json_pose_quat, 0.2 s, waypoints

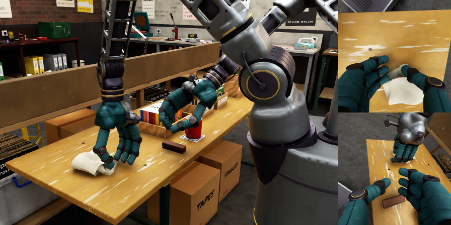R 418 376 145, -21 74 -64, 84 47 26, 25, tips 0 -28 232, 37 25 235, 0 25 234, -37 25 235. L 343 602 45, -7 -1 -100, -67 74 4, 41, tips 0 37 231, 37 -31 234, 0 -32 234, -37 -32 234. Camera -665 612 580, 92 -19 -33, -20 -98 1
{"right": {"position": [0.418, 0.376, 0.145], "rotation": [0.287, -0.413, -0.807, -0.310], "gripper": 0.025, "thumb": [0.000, -0.028, 0.232], "index": [0.037, 0.025, 0.235], "middle": [0.000, 0.025, 0.234], "ring": [-0.037, 0.025, 0.235]}, "left": {"position": [0.343, 0.602, 0.045], "rotation": [0.036, 0.360, -0.932, -0.007], "gripper": 0.041, "thumb": [0.000, 0.037, 0.231], "index": [0.037, -0.031, 0.234], "middle": [0.000, -0.032, 0.234], "ring": [-0.037, -0.032, 0.234]}}

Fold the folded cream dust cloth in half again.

{"right": {"position": [0.418, 0.375, 0.146], "rotation": [0.286, -0.413, -0.807, -0.310], "index": [0.037, 0.026, 0.235], "middle": [0.000, 0.026, 0.234], "ring": [-0.037, 0.024, 0.235]}, "left": {"position": [0.345, 0.601, 0.074], "rotation": [0.038, 0.360, -0.932, -0.007], "gripper": 0.059, "thumb": [0.000, 0.045, 0.232], "index": [0.037, -0.042, 0.235], "middle": [0.000, -0.043, 0.234], "ring": [-0.037, -0.042, 0.235]}}
